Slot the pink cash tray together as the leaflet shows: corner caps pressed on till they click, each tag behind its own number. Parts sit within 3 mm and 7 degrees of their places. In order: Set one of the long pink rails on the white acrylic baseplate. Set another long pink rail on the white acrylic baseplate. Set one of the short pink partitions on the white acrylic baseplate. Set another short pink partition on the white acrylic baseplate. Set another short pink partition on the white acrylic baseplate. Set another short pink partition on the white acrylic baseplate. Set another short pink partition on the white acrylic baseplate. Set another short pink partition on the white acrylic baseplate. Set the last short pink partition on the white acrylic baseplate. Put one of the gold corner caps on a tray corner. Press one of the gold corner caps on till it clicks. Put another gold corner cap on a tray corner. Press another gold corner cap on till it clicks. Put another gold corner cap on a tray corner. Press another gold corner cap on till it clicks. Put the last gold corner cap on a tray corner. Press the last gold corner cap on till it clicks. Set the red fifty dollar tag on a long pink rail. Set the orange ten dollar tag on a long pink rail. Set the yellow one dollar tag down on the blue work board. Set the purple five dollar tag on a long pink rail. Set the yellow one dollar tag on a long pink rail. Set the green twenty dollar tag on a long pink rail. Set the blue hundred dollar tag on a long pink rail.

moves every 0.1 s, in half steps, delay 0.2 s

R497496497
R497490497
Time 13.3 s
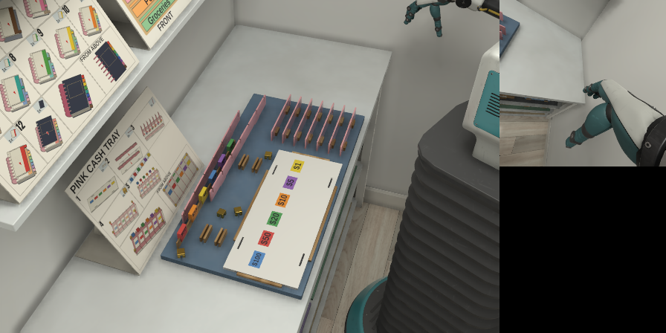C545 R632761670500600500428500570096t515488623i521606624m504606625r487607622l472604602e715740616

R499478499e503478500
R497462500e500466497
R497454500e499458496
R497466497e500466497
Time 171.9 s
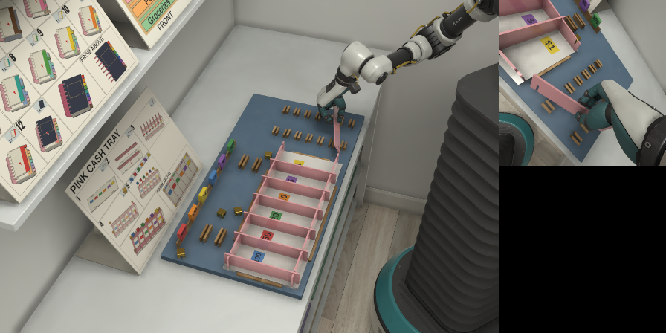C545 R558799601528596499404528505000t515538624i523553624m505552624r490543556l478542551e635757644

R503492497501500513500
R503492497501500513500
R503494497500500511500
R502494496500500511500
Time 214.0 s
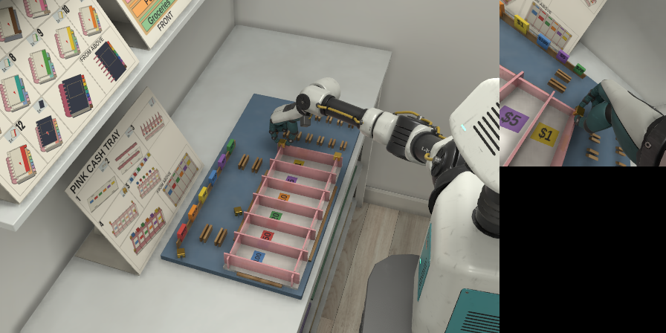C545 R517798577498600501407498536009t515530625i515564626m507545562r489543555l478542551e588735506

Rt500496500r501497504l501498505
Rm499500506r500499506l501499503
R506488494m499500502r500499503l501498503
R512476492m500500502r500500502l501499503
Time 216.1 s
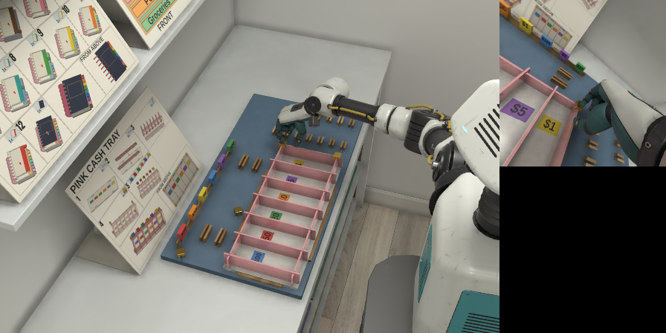C545 R522797576496600502407496536014t515526624i515568626m506543574r490540566l479539560e597731508

R473492454499522499500i500501499
R462496440501528499500
R455498432501534499500
R452498429500536500500
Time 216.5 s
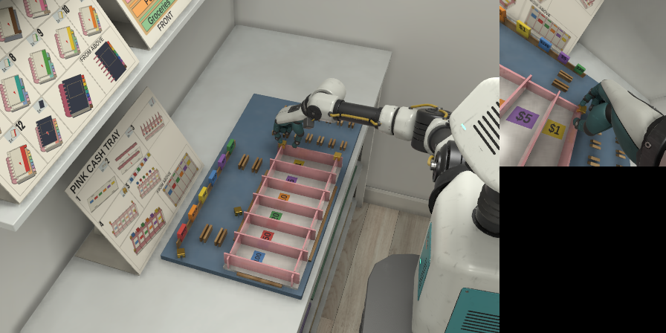C545 R519795571498600501410498544016t515525624i515569626m506543574r490540566l479539560e601731507

R451496428501536501500
R452496429501536501500
R451496431500538500500
R452498429500538500500
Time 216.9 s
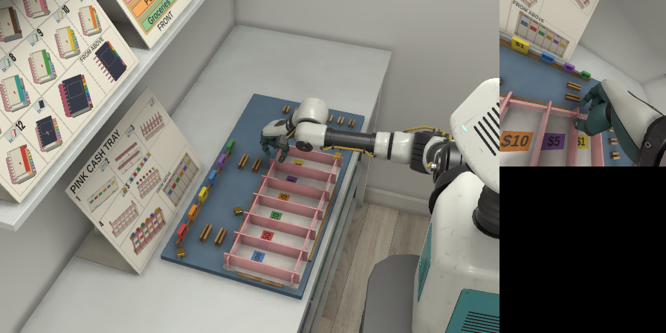C545 R509795557498600502424497565017t515524624i515569625m506543574r490540566l479539560e599743500

R452498429500536500500
R452498429501536499500
R452498429501536499500
R452502429500536500500
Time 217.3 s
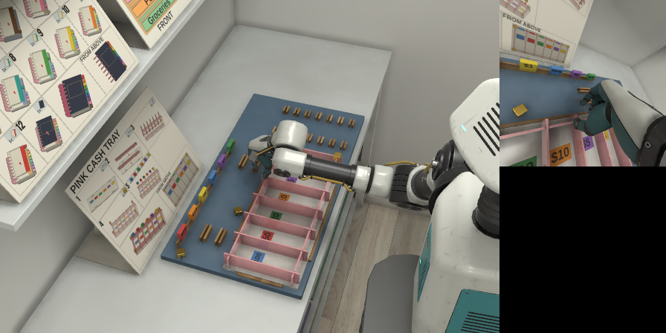C545 R499795542498600502445497583017t515524624i515569625m506543574r490540566l479539560e586757485

R455512432500534500500
R456524437501534499500
R467532451501526499500
R482536470500514500500
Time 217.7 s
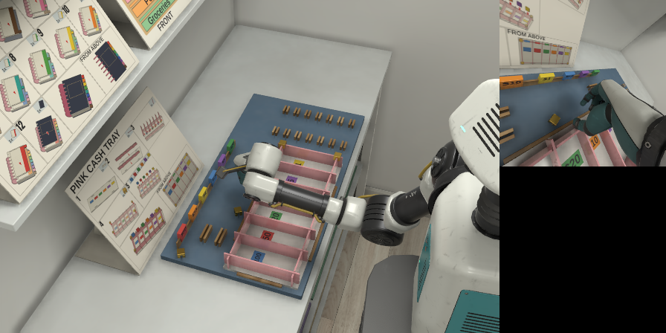C545 R489796527499600503469497595017t515524624i515569625m506543574r490540566l479539560e569764468

R495528489
hold
hold
R503496497
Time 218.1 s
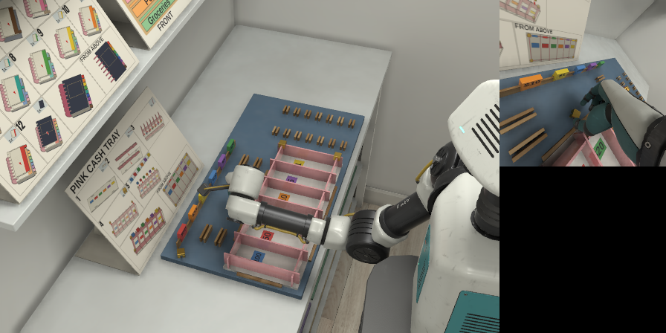C545 R484804520500600503481497598017t515524624i515569625m506543574r490540566l479539560e561765459

hold
R500504497
R501516499
R503522500
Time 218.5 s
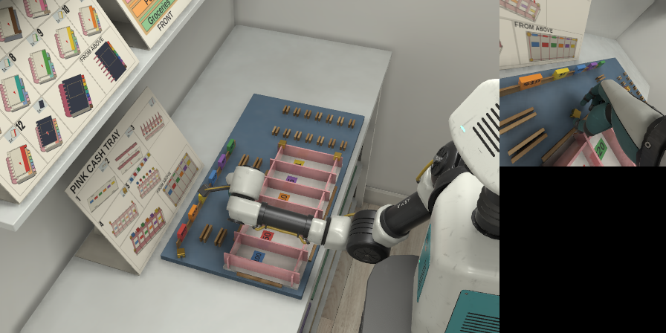C545 R484804520500600503481497598017t515524624i515569625m506543574r490540566l479539560e561765459

R503524500501500501500
R501514499
hold
R500498497
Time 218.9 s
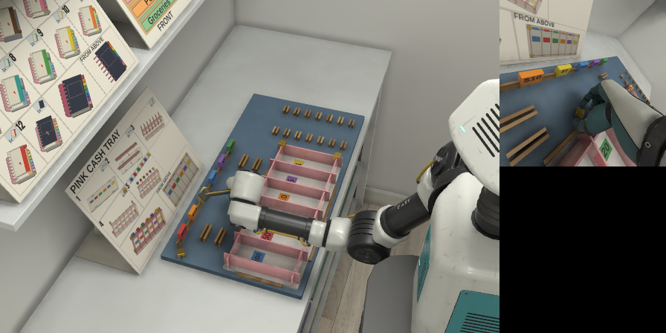C545 R484809521499600503481497598017t515524624i515569625m506543574r490540566l479539560e562765459

Rt500505500i500496500
hold
Rt500505500i500496500
Rt500504500i500496500
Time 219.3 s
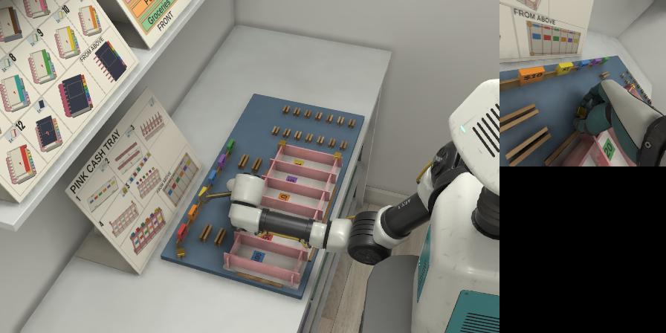C545 R484810521499600503481497598017t515525624i515569625m506543574r490540566l479539560e562765459

Rt500504500i500496500
Rt500504500i500495500
Rt500502499i500497499
Rt501507498i501493498m500500499r500500498l500500499
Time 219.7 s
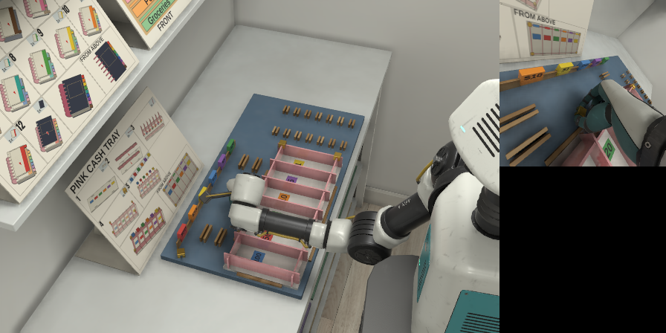C545 R484810521499600503481497598007t515531625i515564626m506543574r490540566l479539560e562765459

R503496497t501512496i502489496m500500497r500500497l501500497
Rt501513496i502489496r500500497
Rt501513496i502488496m500500497r500500497l501501497
Rm500500497r500500497
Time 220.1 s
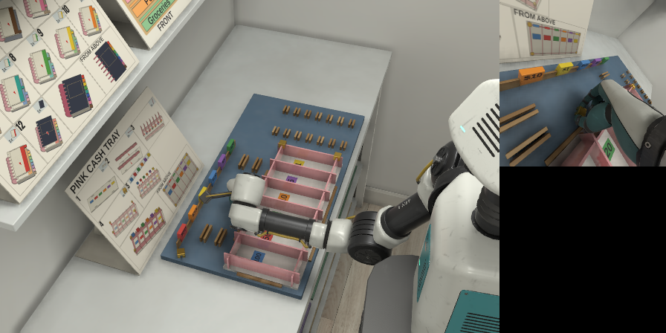C545 R484810521499600503481497598006t515532624i515562625m507544572r490540564l479539558e562765459

Rm500500497r500500497l500500498
Rm500500497r500500497l500500498
hold
Rm500500497r500501497l500501498
